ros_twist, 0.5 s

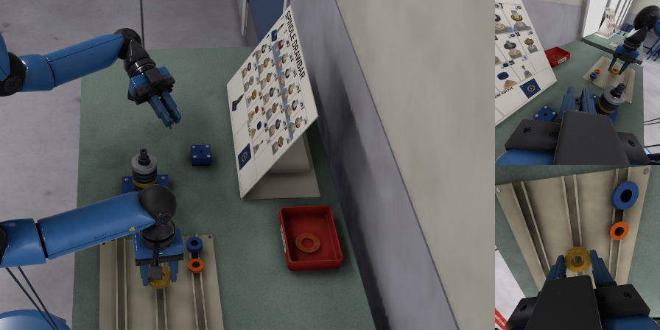R 469 -98 906, 0 0 -100, 100 8 0, 47. L 518 259 1019, 43 -83 -34, -89 -46 0, 14. Base. Camera 451 -1014 2175, 14 69 -71, 99 -13 6

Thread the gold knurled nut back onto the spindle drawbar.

right_twist: {linear: {x: -0.001, y: 0.011, z: 0.074}, angular: {x: 0.00, y: 0.00, z: 0.44}}
right_gripper: {position: 0.038}
left_twist: {linear: {x: 0.000, y: 0.000, z: 0.000}, angular: {x: 0.00, y: 0.00, z: 0.00}}
left_gripper: {position: 0.000}
cmd_vel: {linear: {x: 0.000, y: 0.000}, angular: {z: 0.000}}
